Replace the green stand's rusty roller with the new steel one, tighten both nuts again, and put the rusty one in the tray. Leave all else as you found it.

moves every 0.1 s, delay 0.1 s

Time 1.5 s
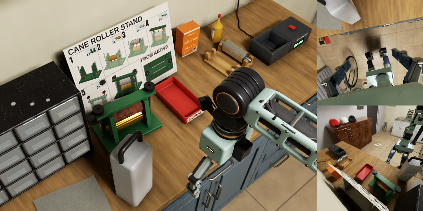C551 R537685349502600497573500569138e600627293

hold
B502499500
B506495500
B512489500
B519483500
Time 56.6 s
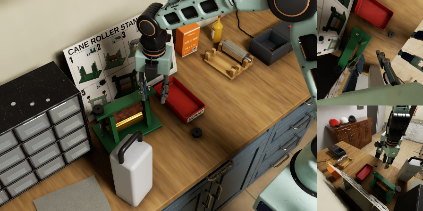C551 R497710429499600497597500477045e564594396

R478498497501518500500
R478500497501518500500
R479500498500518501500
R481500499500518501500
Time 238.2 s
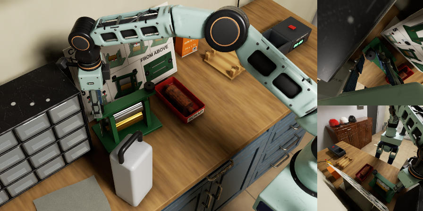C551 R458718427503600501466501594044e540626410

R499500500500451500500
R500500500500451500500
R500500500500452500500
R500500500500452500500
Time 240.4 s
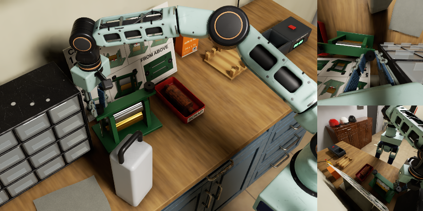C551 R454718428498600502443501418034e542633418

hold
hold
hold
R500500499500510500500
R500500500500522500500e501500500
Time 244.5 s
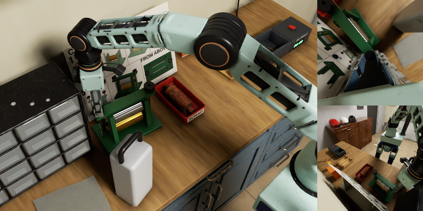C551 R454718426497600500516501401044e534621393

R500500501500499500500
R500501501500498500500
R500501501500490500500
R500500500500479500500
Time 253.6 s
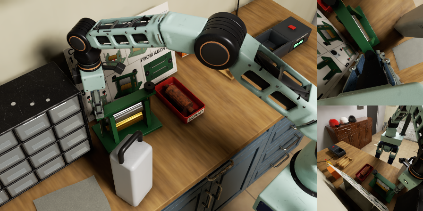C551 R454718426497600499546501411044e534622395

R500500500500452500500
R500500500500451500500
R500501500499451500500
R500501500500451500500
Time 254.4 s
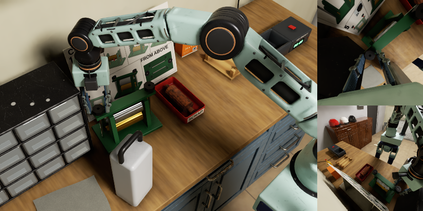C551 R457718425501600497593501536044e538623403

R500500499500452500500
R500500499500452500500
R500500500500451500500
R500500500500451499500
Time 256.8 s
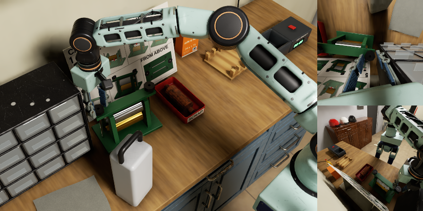C551 R454718428498600502443500418044e543633418

R500500500500500500460
R500500500500501500460
R500500500500501500462
hold
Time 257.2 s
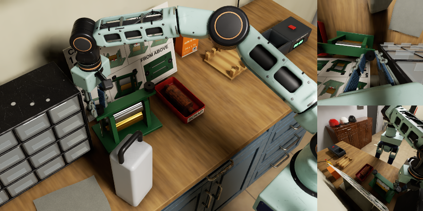C551 R454718428498600502442501418034e543633418

hold
hold
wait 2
R500500499500508500500
R500500499500517500500
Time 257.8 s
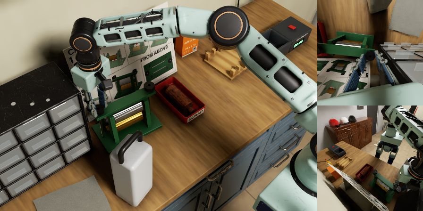C551 R454718428498600502436500423034e543633418

R500500500500526500500
R500500500500533500500e500498498
R500500500500537500500
R500500500500537500500
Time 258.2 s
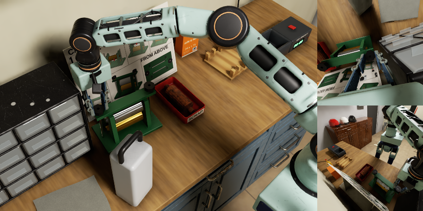C551 R455718429499600503407500463034e542632417

R500500500500538500500
R500500500500538500500
R500500500500538500500
R500500500500538500500
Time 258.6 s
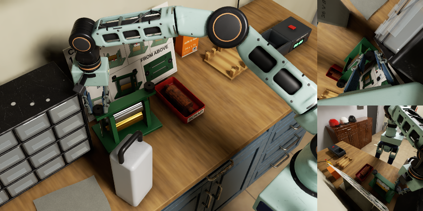C551 R456719429501600503402500520034e541630414

R501500500500538500500
R501500500500537500500e500497498
R501500500500537500500
R501499500500537500500
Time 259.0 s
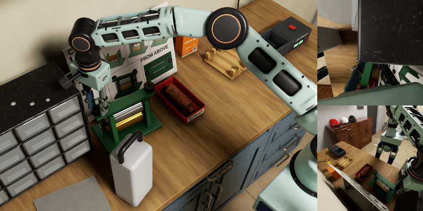C551 R457719428502600502427500569034e541628413

R501499500500538500500
R501499500500537500500
R501499500500530500500
R502499500500521500500
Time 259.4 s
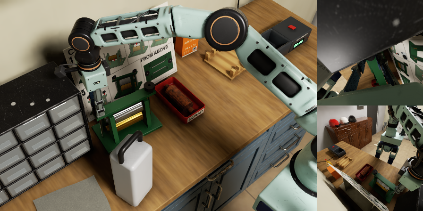C551 R458719428503600501468500595034e540627410

R502499500500511500500
hold
hold
R502499500500505500500
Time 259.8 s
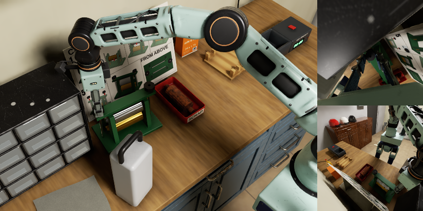C551 R458719427503600500475500597034e540626410

R502499499500510500500
R502499499500511500500
R502499499500510500500
R502499499500506500500
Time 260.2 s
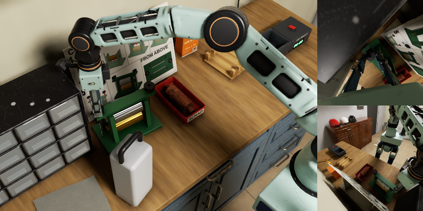C551 R458719427503600500489500599034e540626409

hold
hold
R502499499500505500500
R502499499500510500500
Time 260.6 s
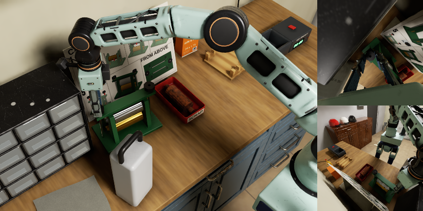C551 R458719427503600500494500600034e540626409

R502499499500511499500
R502499499500511499500
hold
hold
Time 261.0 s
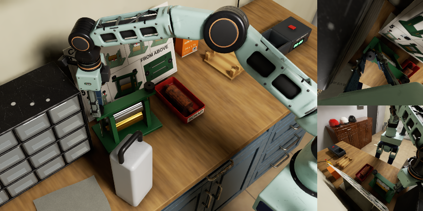C551 R458719427503600499508500600034e539625408

hold
R502499499500506500500
R502499499500510500500
R502499499500512499500
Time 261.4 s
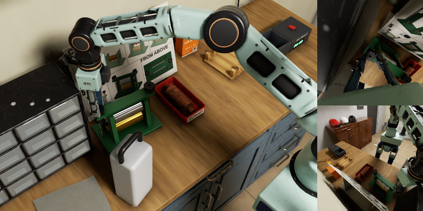C551 R458719427502600499516500599034e539625408

R502498499500511499500
R502498499500507499500
hold
hold
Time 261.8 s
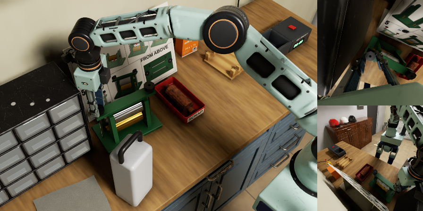C551 R458719426503600499525500597034e539625407

R502498498500506500500
R502498498500511500500
R501498498500513499500e500502501
R501499499500512499500
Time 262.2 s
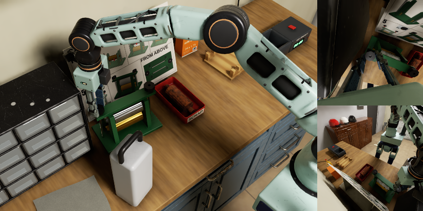C551 R458719426503600499538500593034e539625407

hold
R501499499499504500500
hold
hold
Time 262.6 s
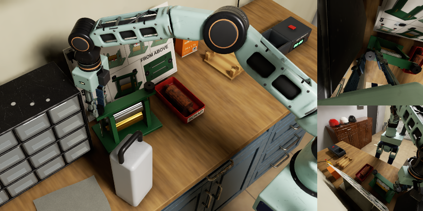C551 R458719426503600499541500591034e539625407

hold
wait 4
R501499499500505500500
R501499499500508500500
R501499499500509500500
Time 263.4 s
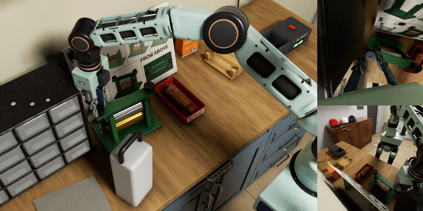C551 R458719426502600499545500589034e539625407

R501498498500509500500
R501498498500507500500
hold
hold
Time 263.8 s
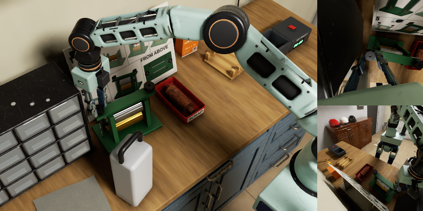C551 R458719426502600499551500586034e539624406

R501499499499506499500
R501499499499509499500
R501499499500510500500
R500499499500510500500
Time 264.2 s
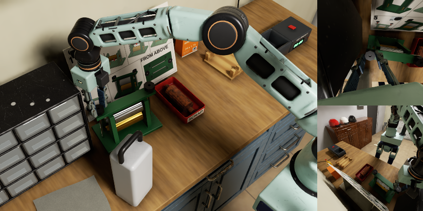C551 R458719426502600498559500581035e539624406

hold
R500499499500504500500
hold
hold
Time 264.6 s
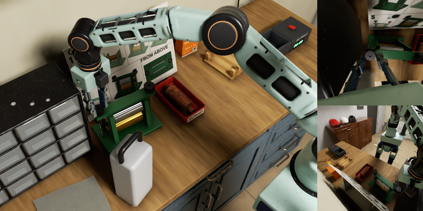C551 R458719425503600498562500579035e539624406

hold
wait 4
R500499499499502500515
R500499499499502500509
hold
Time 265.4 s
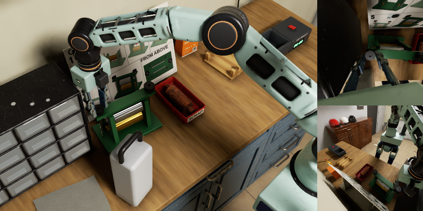C551 R458718425503600497563501578045e538624406

hold
hold
R500500501
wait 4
R500496500
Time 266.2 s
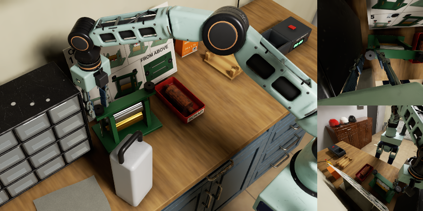C551 R458718425503600497563500577045e539624406

R500492500
R500487500501499500500
R501485499
R502481500500499500500
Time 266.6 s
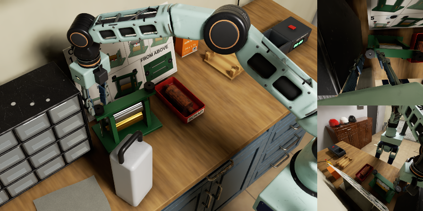C551 R458713425503600498563500578045e539622405

R504479502
R511484507
R518492511500499500500
R521497514
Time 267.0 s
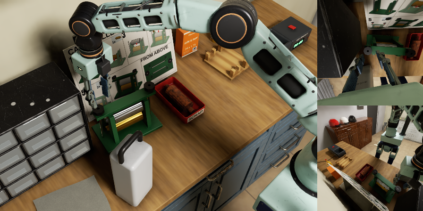C551 R464707429502600498562500579045e544617406

R522500515
R521501514
R521500514500499499500
R522499515
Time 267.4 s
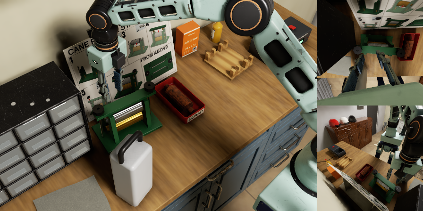C551 R473707435502600498561500579045e551612409

R522499515500499500500
R522499514
R523500514
R522501514500499499500
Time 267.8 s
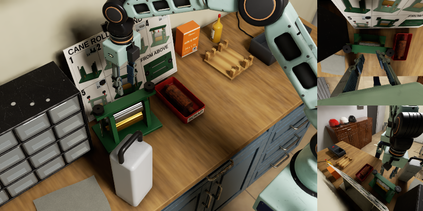C551 R482706440502600498560500580045e558607411

R522501514
R521501514500499500500
R520500514
R521501514
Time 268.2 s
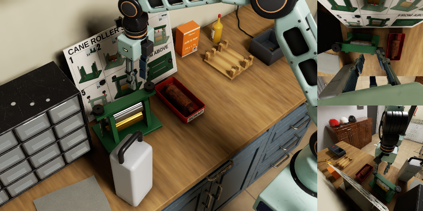C551 R491707446502600498559500581045e564604412

R520502514500499500500
R516510511
R509518506500499499500
R503520502500499499500e499508509
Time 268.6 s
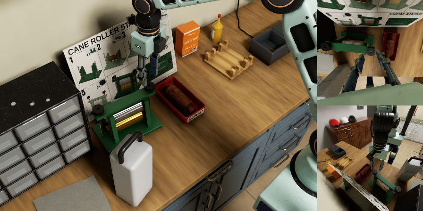C551 R498711451502600498558500581045e567604415

R501517500e499507507
R501513500
R500511499
R500508499
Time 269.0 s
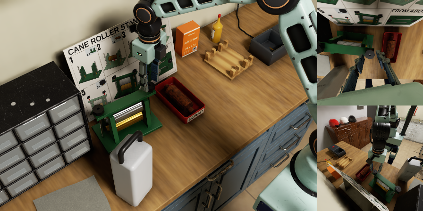C551 R498718451503600498558500582045e566606417

R500505500
R499502500
R499501500
hold
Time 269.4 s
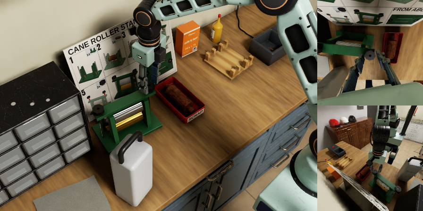C551 R498719451503600498558500582045e565607417

hold
R500500500500500500460
R500500500500500500460
R500500500500500500460
R500500500500500500462
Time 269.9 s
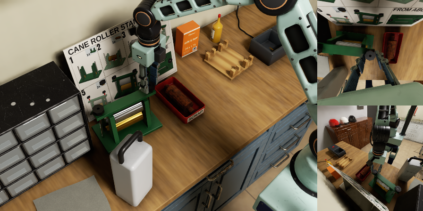C551 R498719451503600498558500582034e565607417

hold
hold
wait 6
R500500499500504500500
R499500500500509500500
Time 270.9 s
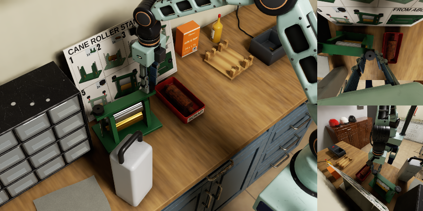C551 R498719451503600498558500581034e565607417

R499500500500512500500
R500500500500512500500
R499500500500512500500
R499500500500513500500
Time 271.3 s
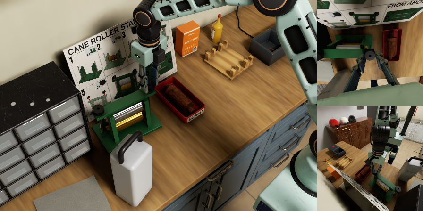C551 R497719451502600498572500569034e564606416

R499500500500513500500
R499500500500511500500
R499500500500507500500
hold
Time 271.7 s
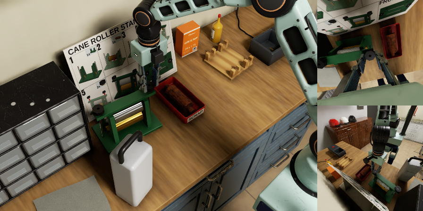C551 R497719450502600497581500558034e564606415

hold
R499500500500505500500
R499500500500509500500
R499500500500511500500
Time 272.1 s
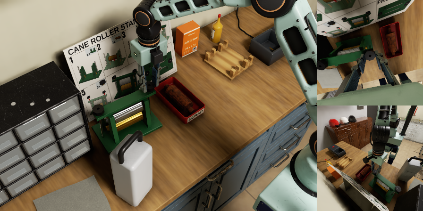C551 R497719450502600497584500555034e563606414

R499500500500510500500
R499500500500507500500
hold
hold
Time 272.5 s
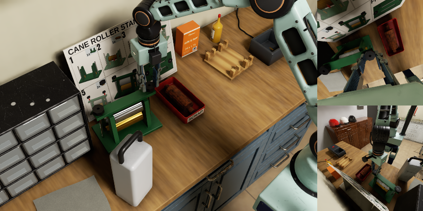C551 R497719450502600497588500547034e563606414

R499500500500506501500
R499500500500509500500
R499500500500511500500
R500500500500511500500
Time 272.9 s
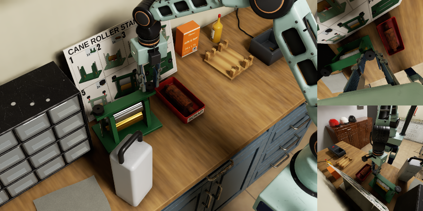C551 R497719450501600497592500539034e562606413

R500500500500508501500
hold
hold
R500500500500507500500
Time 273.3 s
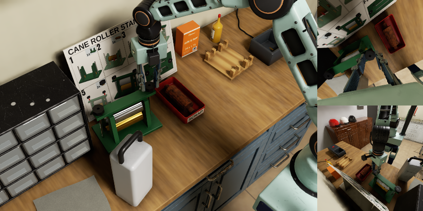C551 R496719450501600497594500534034e562605413

R500500500500510500500
R500500500500511500500
R500500501500512500500
hold
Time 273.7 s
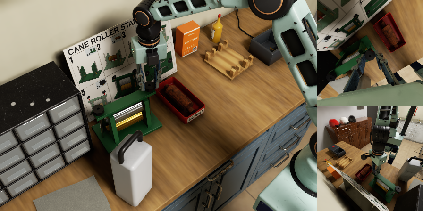C551 R496719450501600497597500525034e562605412

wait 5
R501500501
hold
hold
hold
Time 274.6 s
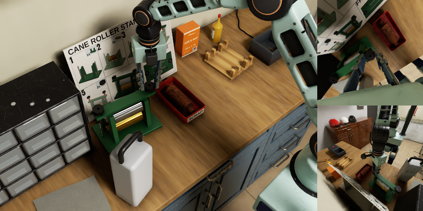C551 R496719450500600497598500521034e561605412

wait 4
R501500501500502500520
hold
hold
hold
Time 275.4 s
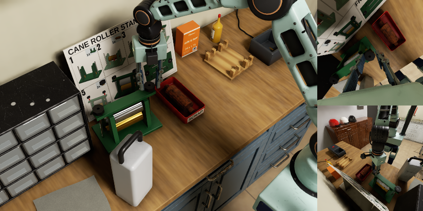C551 R497719451500600497598500519052e562605412

hold
hold
hold
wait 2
R500494500500500500540
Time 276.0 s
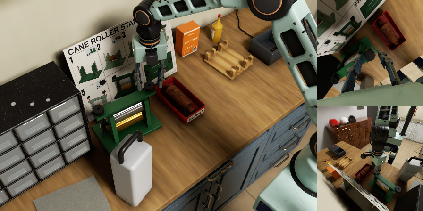C551 R496719450500600497598500519055e562605412

R500488500500500500540
R500482500500500500540
R501477499500500500540
R504470497500496500540
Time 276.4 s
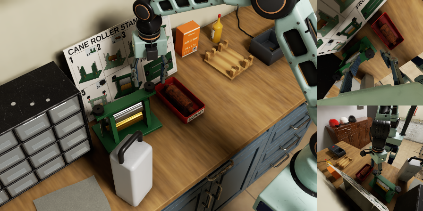C551 R496712450500600497598500519087e563602410

R509466495500493500540
R517470490500491500537
R524478487500489500500
R527483485500489499500
